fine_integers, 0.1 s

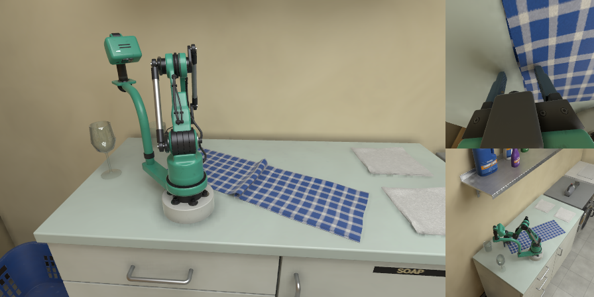R 150 256 17, 0 0 -100, 29 -96 0, 49. Camera -315 -536 484, 57 69 -44, 77 -64 -2
15049,25578,1664,31032,4680,42,4948

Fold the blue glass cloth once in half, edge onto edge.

14367,27823,1733,31055,4693,34,5282
